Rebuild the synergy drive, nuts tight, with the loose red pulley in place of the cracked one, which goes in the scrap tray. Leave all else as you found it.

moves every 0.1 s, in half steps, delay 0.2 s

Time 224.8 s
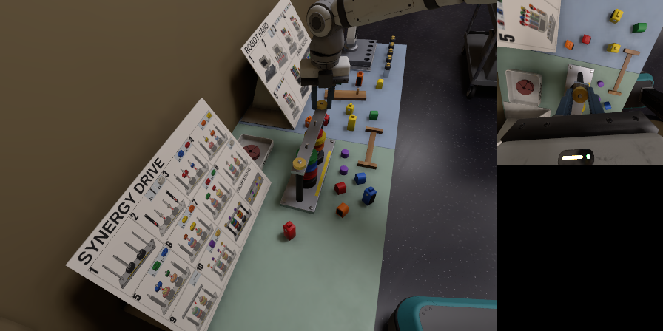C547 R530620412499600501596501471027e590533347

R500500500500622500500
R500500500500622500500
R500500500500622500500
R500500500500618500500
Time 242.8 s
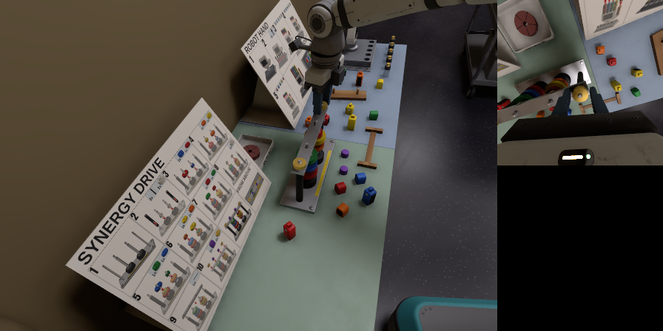C547 R530621412499600500543500590037e590533347

R500498500500380500500
R502500501502380501500
R502500501502378501500
R500500500502378501500
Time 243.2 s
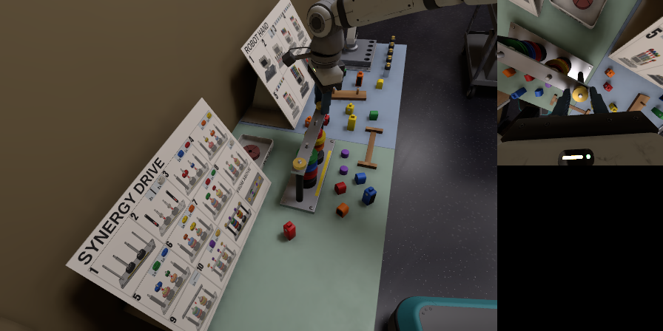C547 R530621412499600500462500592037e590533347

R500498500500378500500
R500500500500380500500
R500500500500380500500
R500500500500390500500
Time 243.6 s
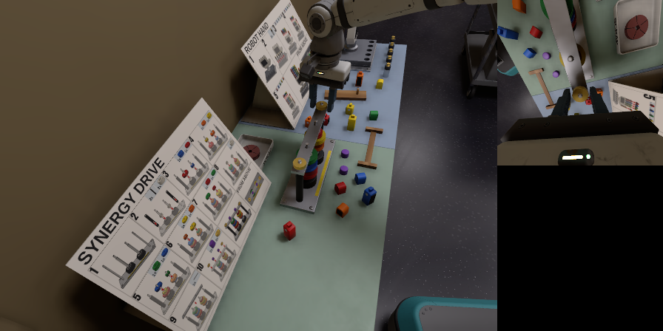C547 R531621412499600500406499533037e590533347

R500498500500408500500
R500498500500438500463
R500498500502470501500
R500500500
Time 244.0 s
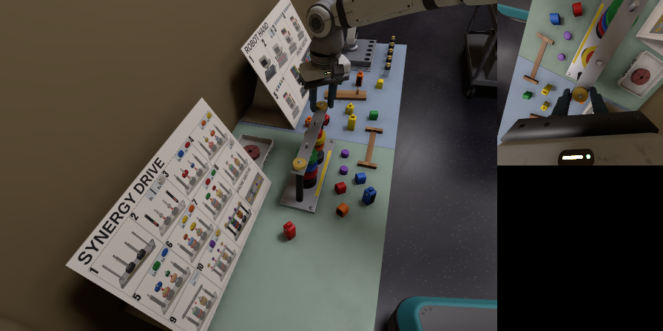C547 R531621412499600500404499471034e590534347

hold
R502500501500500500500
hold
R502500501500514500500
R500500500500540500500
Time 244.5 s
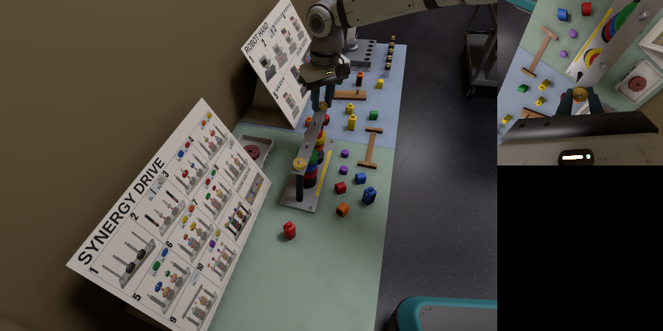C547 R530621412499600501406499467027e590533346

R500500500500572500500
R500500500500598500500
R502500501500614500500
R502500501500620500500
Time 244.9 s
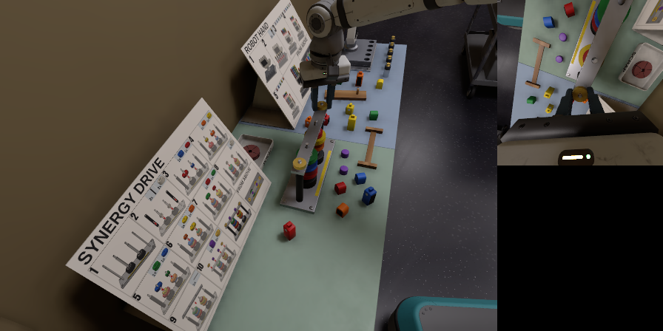C547 R530621412499600501400499510027e590533346

R502500501500622500500
R502500501500622500500
R502500501500622500500
R502500501500622500500
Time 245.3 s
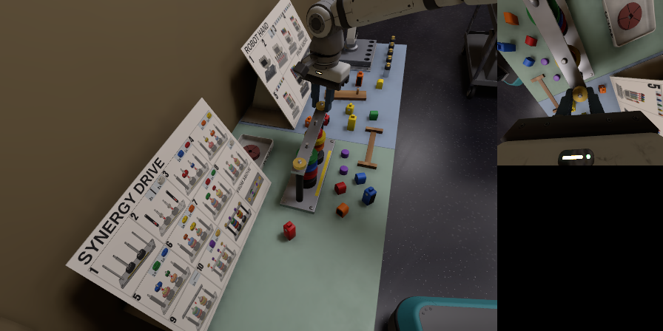C547 R530621412499600501440499580027e590533346

R502500501500622500500
R502500501500622500500
R502500501500620500500
R502500501500620500500
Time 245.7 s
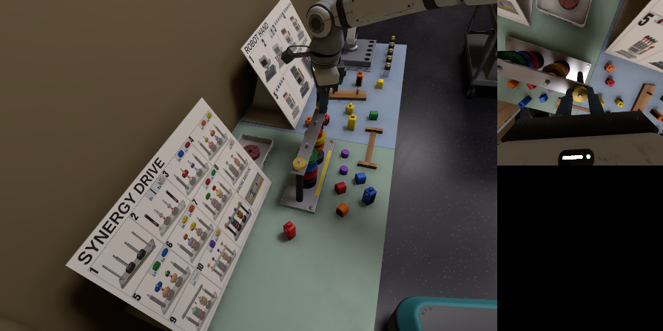C547 R530621412499600500520500598027e590533347

R500500500500622500500
R500500500500622500500
R500500500500622500500
R500500500500622500500
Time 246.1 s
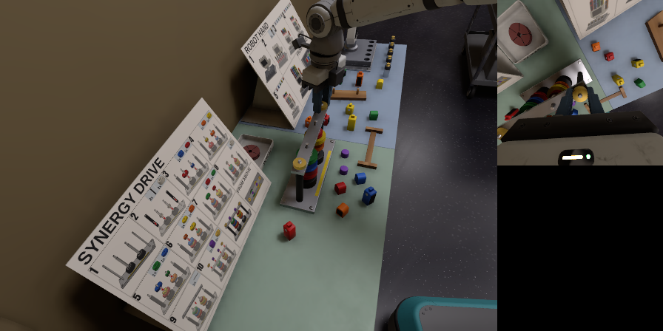C547 R530621412499600500586500551027e590534347

R500500500500622500500
R500500500500620500500
R500500500500620500500
R500500500500622500500
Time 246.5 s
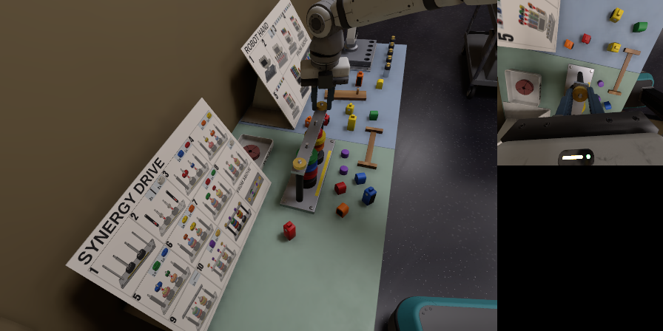C547 R530621412499600500596501471027e590534347

R500500500500622500500
R500500500500622500500
R500500500500620500500
R500500500500622500500
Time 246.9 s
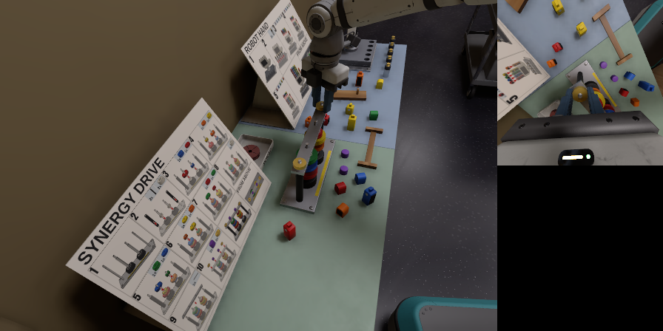C547 R530621412499600500543501409027e590533347

R500500500500610500500
R500500500500592500500
R500500500500562500500
R500500500500532500500
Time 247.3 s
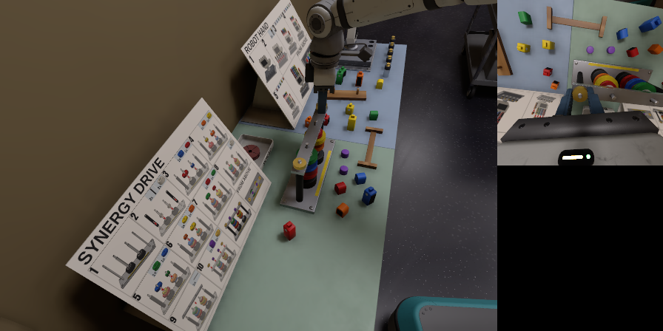C547 R530621412499600501469500405027e590533347

hold
hold
hold
R500500500500500500510
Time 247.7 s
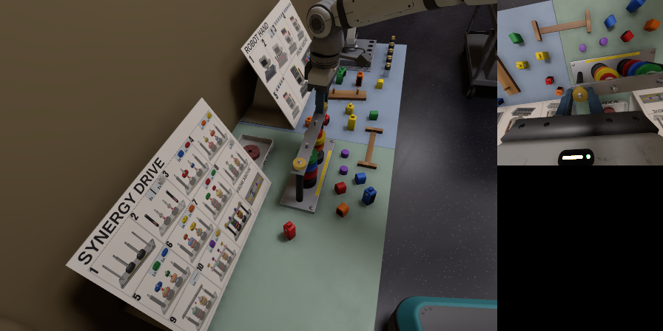C547 R530621412499600501456500410027e590533347

hold
hold
hold
R502500501500484500500
R502500501500460500500
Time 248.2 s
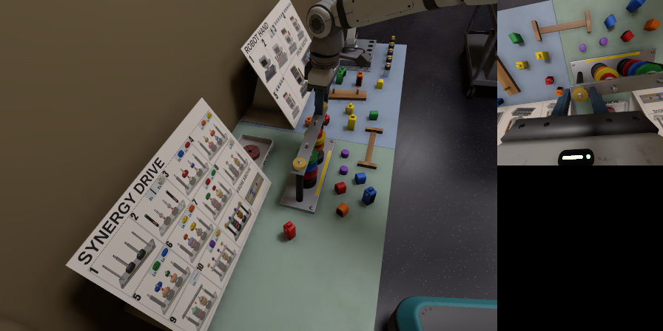C547 R530621412499600501456500410037e590533347

R500500500500428500500
R500500500500402500500
R500500500500386500500
R500500500500380500500
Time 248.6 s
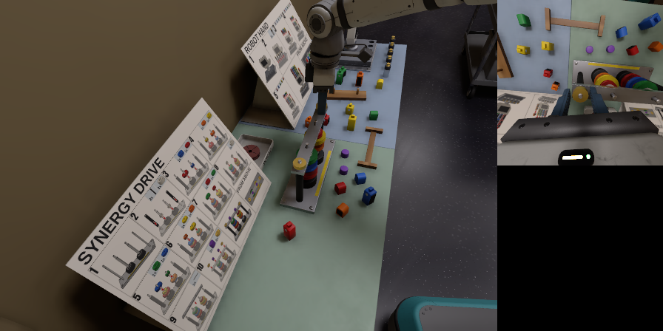C547 R530621412499600501499501400037e590533347

R500498500500378500500
R501498498500378500500
R500498500500378500500
R500500500500380500500
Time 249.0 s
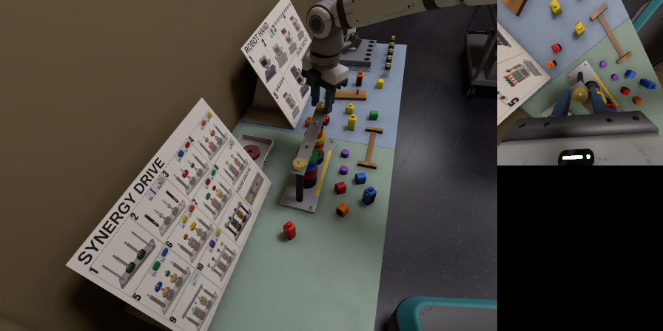C547 R530621412499600501573501432037e590533347

R500500500500380500500
R500500500500378500500
R500500500500378500500
R500500500500378500500
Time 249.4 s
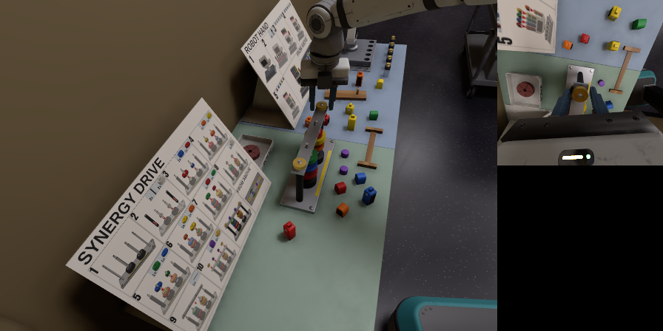C547 R530621412499600501600501508037e590533347

R500500500500380500500
R503498499500380500500
R502500501500380500500
R500500500500378500500
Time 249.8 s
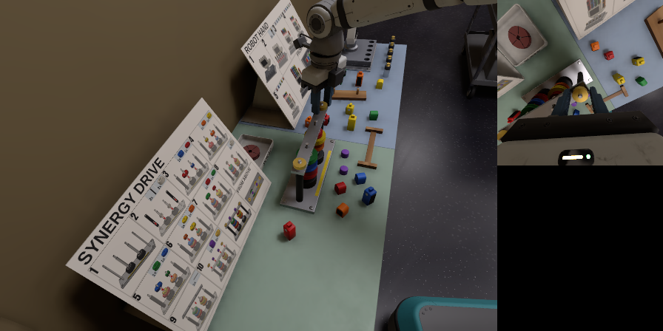C547 R530621412499600500561500579037e590533347

R500500500500378500500
R500498500500378500500
R500498500500378500500
R500500500500378500500
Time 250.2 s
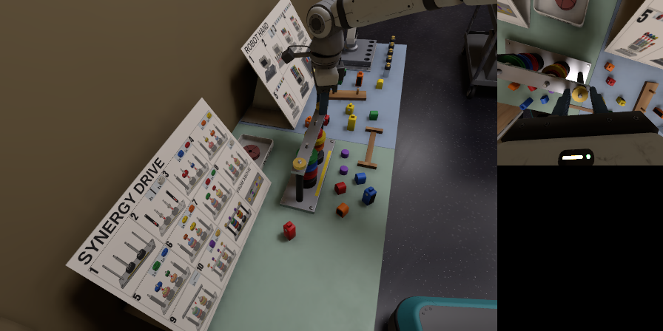C547 R531621412499600500482500598037e590534347

R500500500502380501500
R500500500502380501500
R500498500500380500500
R500500500500378500500
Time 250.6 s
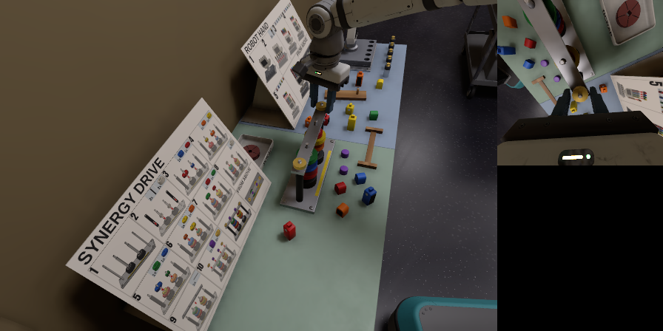C547 R530621412499600501415499552037e590533347

R500500500500388500500
R502500501500408500500
R500500500500438500463
R500500500500470500500
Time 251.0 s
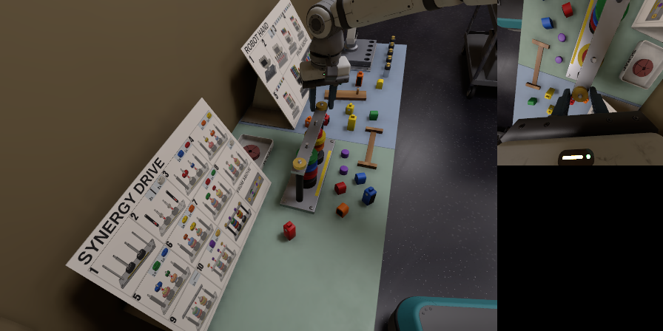C547 R531621412499600501402500480037e590534347

hold
hold
hold
hold
